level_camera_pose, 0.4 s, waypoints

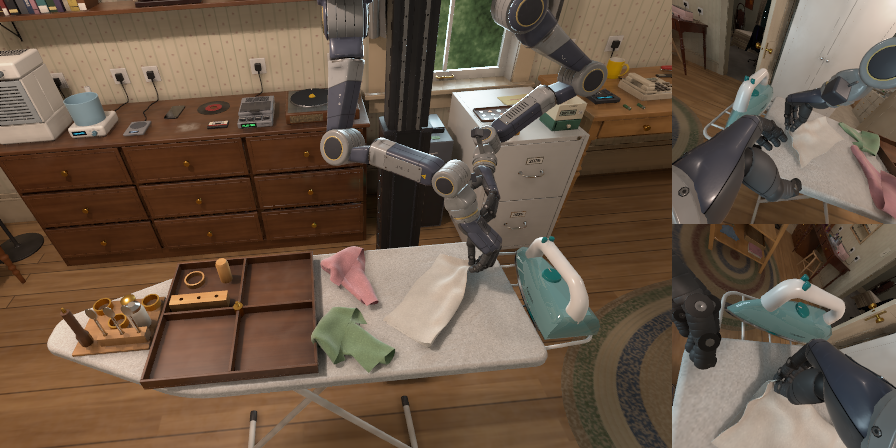R 311 722 704, -13 99 -2, 86 10 -51, 0, tips 15 40 125, 22 52 126, 3 51 126, -13 47 122, -28 49 109. L 315 672 849, -71 53 -45, -54 0 84, 60, tips 15 -9 124, 21 -84 125, 4 -85 126, -12 -85 122, -28 -87 109. Base. Camera 1649, -3 64 77, 100 5 0
R578681426487599498586510449000t500500500i500500500m500500500r500500500l500500500 L579668462429553455446500584060t500500500i500500500m500500500r500500500l500500500 B500500500

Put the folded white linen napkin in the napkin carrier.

R564655425518593533586501449000t502521492i498488495m501495497 L576672460429553455446500584060
